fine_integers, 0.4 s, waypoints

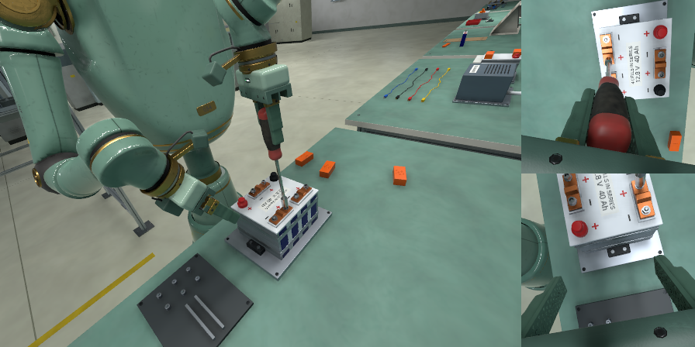R 346 -170 200, 1 50 -86, 100 -1 0, 94. L 402 -37 310, 8 0 -100, -93 35 -8, 29. Base. Camera 680 -335 504, -61 55 -57, 73 66 -15
34610,-17020,19960,-19382,-19135,-5264,9419,40161,-3739,31017,-17458,25281,-724,2949,0,0,0

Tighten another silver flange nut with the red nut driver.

34618,-16990,19953,-19382,-19132,-5258,9419,40119,-3645,31049,-22616,21072,-870,1987,2,3,0
